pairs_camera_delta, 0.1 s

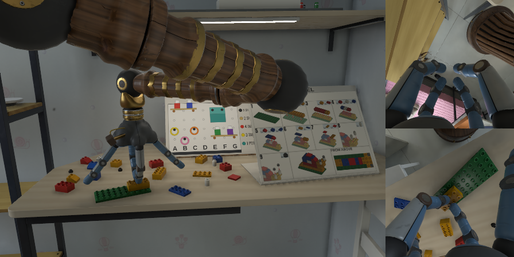R -168 147 845, 2 97 22, -39 -20 90, 6, tips 0 -13 178, 142 0 161, 0 13 177, -142 0 161. L -799 -77 758, 2 97 23, 99 2 -17, 30, tips 0 25 178, 25 0 178, 0 -25 178, -25 0 178. Camera 374, -2 -97 -23

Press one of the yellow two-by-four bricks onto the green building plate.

R: position x=+0 y=+13 z=+2 rotation rx=+0.0 ry=-0.1 rz=+0.1 grip=-6 thumb thumb_x=+0 thumb_y=+4 thumb_z=-2 index index_x=+1 index_y=+0 index_z=-1 middle middle_x=+0 middle_y=-6 middle_z=-3 ring ring_x=-1 ring_y=+0 ring_z=-1 | L: position x=+0 y=+0 z=+0 grip=+1 index index_x=+0 index_y=+0 index_z=+0 middle middle_x=+0 middle_y=+0 middle_z=+0 ring ring_x=+0 ring_y=+0 ring_z=+0
